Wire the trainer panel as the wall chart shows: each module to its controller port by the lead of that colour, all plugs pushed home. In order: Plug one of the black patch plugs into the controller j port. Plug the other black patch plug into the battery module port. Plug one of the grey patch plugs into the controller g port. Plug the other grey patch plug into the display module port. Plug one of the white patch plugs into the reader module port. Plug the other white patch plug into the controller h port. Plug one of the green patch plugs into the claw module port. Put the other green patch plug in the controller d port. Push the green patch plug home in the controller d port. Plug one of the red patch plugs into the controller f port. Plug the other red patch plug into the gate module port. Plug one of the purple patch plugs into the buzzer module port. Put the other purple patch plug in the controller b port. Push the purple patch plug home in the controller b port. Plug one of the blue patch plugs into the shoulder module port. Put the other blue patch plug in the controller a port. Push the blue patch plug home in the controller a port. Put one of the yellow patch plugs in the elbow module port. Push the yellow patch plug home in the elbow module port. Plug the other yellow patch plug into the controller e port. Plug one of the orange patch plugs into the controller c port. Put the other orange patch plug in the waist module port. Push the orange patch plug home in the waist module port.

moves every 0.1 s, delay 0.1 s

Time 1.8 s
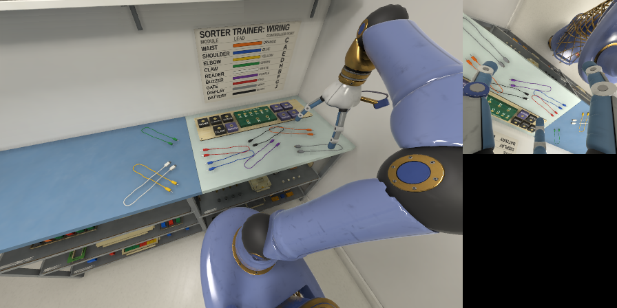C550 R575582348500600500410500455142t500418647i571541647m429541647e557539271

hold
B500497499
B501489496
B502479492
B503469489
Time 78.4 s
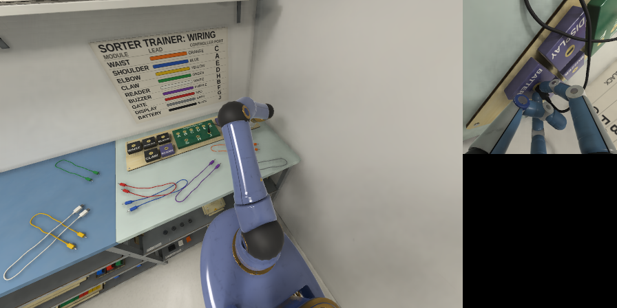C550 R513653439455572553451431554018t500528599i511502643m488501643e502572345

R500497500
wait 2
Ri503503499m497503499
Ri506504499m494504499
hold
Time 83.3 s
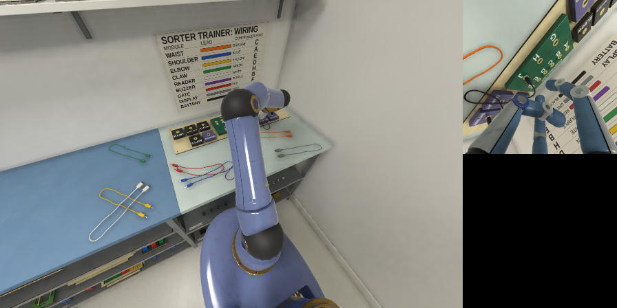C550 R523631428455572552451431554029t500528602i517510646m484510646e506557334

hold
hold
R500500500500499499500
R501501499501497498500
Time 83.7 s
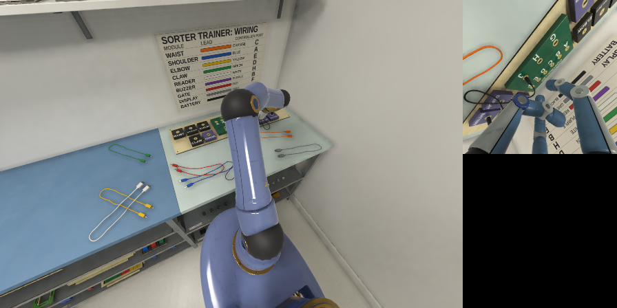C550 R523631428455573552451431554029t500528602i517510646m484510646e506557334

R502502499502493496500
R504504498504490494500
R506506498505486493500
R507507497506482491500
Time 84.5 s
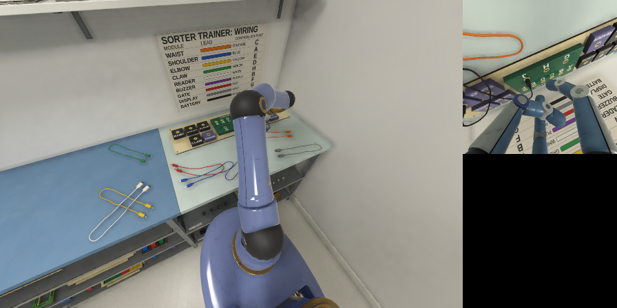C550 R527636425451576543421441514029t500528602i517510646m484510646e511559338

R515510492513467487500e518508508
R517511490514465487500e520508508
R518512488515462488500
R520511487517460489500
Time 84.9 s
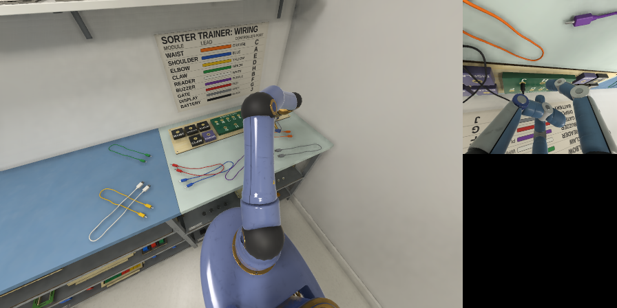C550 R534641421447578533417459462029t500528602i517510646m484510646e519563341

R522511486519459490500
R523509485520458491500
R524509484521458492500e529510503
R525509483521458494500e530510501
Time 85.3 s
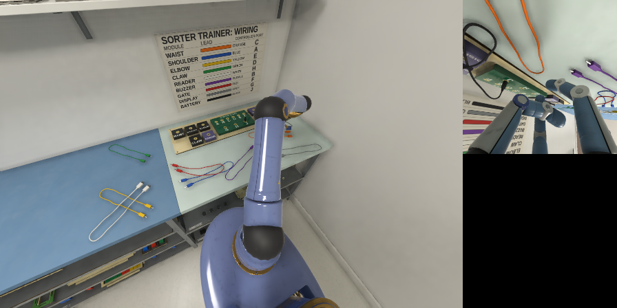C550 R543645415442579521452487413029t500528602i517510646m484510646e529567344

R526507481522458496500
R526506480523458497500
R527505480524460499500
R527505480523462500500
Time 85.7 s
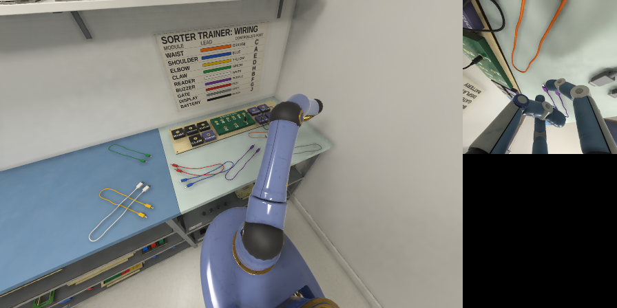C550 R554648406437577509511520403029t500528602i517510646m484510646e541572345

R526504480523463501500
R525503479523465502500
R525502479523468503500
R524501480521471503500e526508492
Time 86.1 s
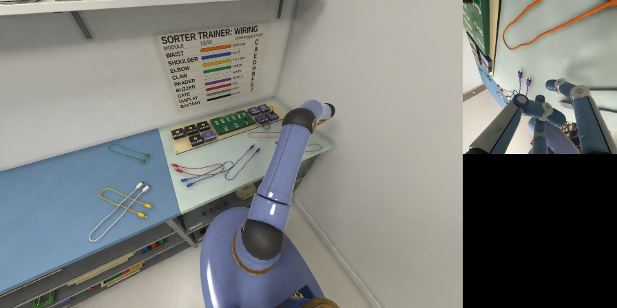C550 R566650398433574501555550433029t500528602i517510646m484510646e552576344

R521501482520473503500
R520500483519475504500
R518500484517478504500
R516500486515482503500
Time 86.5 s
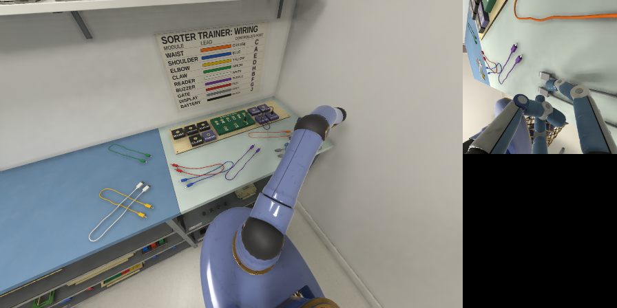C550 R575650390430571496570567474029t500528602i517510646m484510646e561580340

R513500488513485503500
R510500490510487503500
R508500492508490502500
R506499495505494501500
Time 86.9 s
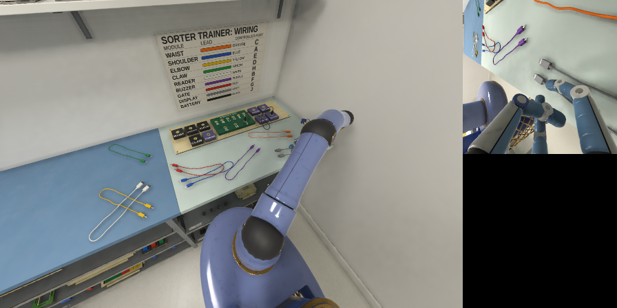C550 R580650386428569493569572502029t500528602i517510646m484510646e566582338

R503499497503497501500
hold
R500500500500500500500
hold
hold
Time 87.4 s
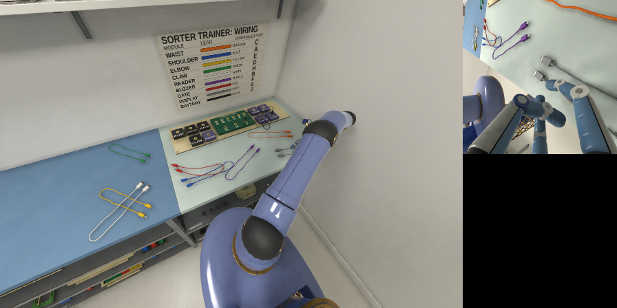C550 R581650385428569493568573507029t500528602i517510646m484510646e568583337

R489506499
R478511497500500499500
R473512496500499498500
R476510496
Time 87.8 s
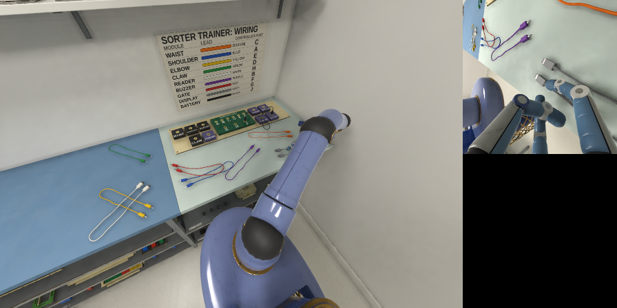C550 R575653384428569493569572507029t500528602i517510646m484510646e565580338

R484511497
R492511498
R497509499
R499506500
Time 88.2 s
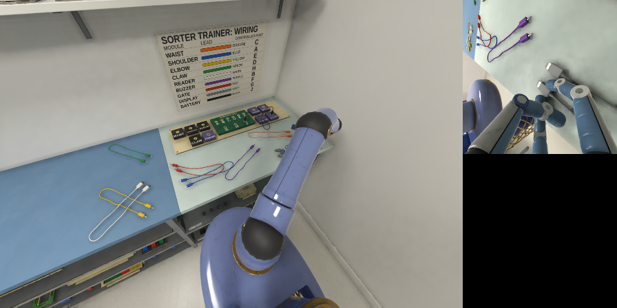C550 R569658383429570492569572508029t500528602i517510646m484510646e561576339

R499504500
Ri499500500
Ri499501501m499501501
Ri499502502m499502502
Ri493498500m507498500
Ri486494493m512494495
